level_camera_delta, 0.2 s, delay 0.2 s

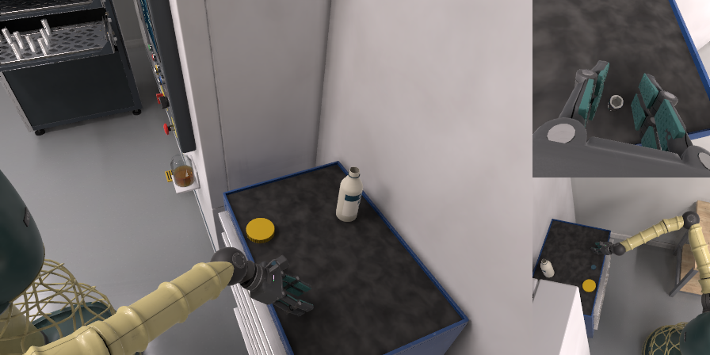R 73 879 488, 75 67 1, 1 1 -100, 43. Camera 1888, -1 68 73, 100 2 0

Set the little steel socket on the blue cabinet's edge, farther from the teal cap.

R467442507499491502540
